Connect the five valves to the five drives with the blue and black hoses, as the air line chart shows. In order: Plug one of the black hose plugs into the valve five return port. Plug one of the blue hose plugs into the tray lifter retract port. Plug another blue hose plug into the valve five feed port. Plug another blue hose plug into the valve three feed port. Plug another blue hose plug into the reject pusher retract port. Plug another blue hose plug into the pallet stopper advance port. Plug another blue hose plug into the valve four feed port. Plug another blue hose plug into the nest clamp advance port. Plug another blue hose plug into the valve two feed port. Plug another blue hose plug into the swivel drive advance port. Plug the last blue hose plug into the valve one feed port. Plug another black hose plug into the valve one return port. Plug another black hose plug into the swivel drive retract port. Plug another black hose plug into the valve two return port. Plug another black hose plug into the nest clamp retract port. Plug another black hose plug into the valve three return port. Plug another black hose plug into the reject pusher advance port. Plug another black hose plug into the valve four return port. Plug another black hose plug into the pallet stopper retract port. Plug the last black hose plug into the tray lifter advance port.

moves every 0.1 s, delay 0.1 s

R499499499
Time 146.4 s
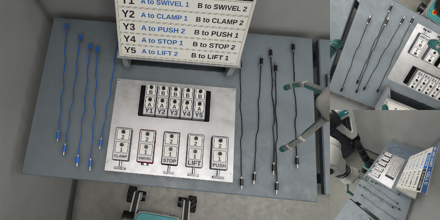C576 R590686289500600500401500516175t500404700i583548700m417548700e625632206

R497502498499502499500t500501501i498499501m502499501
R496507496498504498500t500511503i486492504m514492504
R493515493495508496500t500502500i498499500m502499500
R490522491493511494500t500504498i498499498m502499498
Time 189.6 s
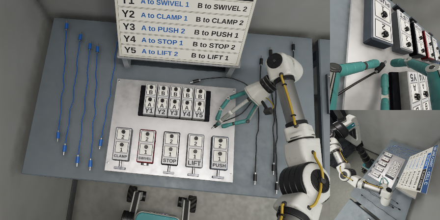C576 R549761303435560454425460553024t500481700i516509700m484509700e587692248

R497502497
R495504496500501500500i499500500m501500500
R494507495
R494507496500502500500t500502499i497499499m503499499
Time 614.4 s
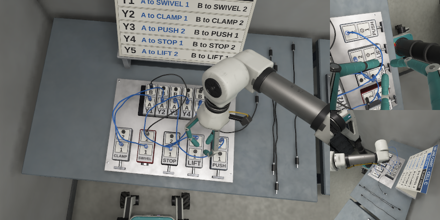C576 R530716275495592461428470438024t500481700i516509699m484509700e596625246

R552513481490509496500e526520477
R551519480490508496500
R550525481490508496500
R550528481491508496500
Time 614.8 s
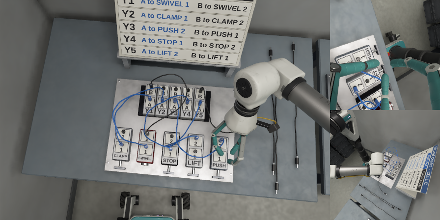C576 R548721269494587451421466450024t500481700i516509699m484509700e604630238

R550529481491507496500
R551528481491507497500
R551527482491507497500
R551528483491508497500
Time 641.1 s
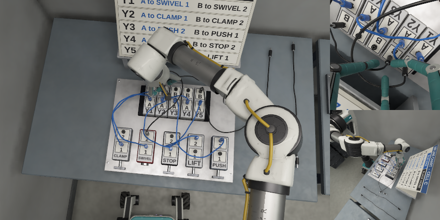C576 R497742335514598517401514504027t500481700i516510699m480512700e552639271

R505457492498490501500m503498500
R506464492496488502500e517483493
R506470493493486503500
R507476493491485503500
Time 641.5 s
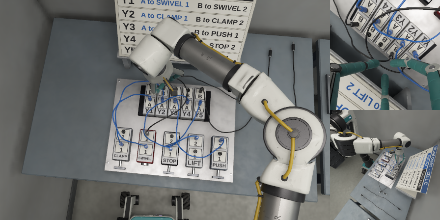C576 R499728333511598516401513492024t500481700i516509699m484509700e558631268

R508480493490484504500
R509482494490484504500
R509483494491485504500
R507484494492486504500
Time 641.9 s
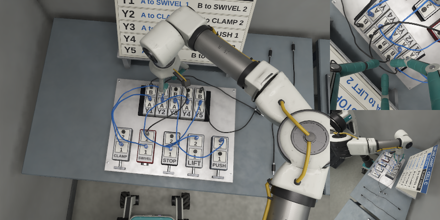C576 R501720331505600507404506473024t500481700i516509699m484509700e563630266

R505486495493488503500
R504489496494491502500
R502493497496494502500
hold
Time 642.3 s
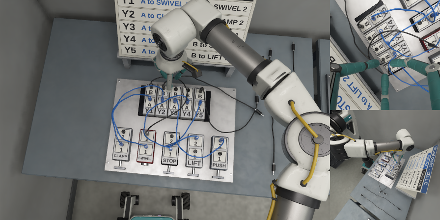C576 R504716328500600498409500459024t500481700i516509699m484509700e565630266

hold
hold
hold
R506498497499497499500
R514498494497493499500i501501500
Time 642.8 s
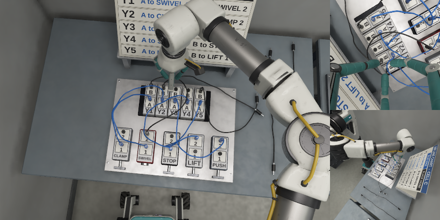C576 R504715328499600497410498457024t500481700i516509699m484509700e565631266

R526497490495488499500
R534496487494484499500
R539495485493482499500
R540495485492481499500
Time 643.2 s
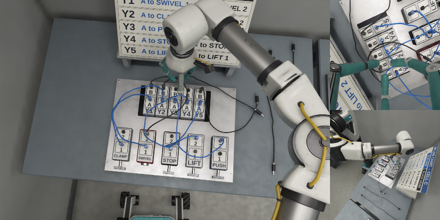C576 R512715325501600492416496447025t500481700i517510699m484509700e569631264

R539499485492481499500
R539504487491481498500
R539510488491481496500
R539513490491482495500
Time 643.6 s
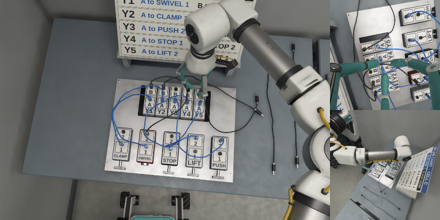C576 R526714320504599484429491430025t500481700i517510699m484509700e576632261

R540516491491482495500
R541517491491482495500
R541518490491482495500
R540518490491482495500
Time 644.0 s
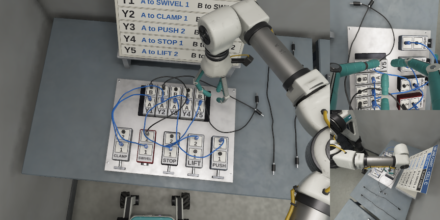C576 R540720317514596475446486417025t500481700i517510699m484509700e578634260

R540522491492483494500
R540526494493486494500
R541532496494489493500e499513502
R542536498496491493500
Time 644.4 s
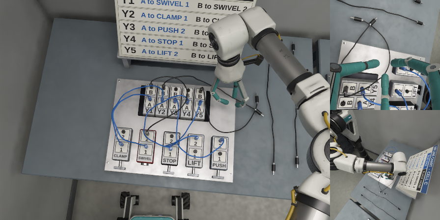C576 R555727314525592470462480410025t500481700i517510699m484509700e579637260

R542540498497492493500
R543542499497493493500
R542543501497493492500
R538542503497493492500
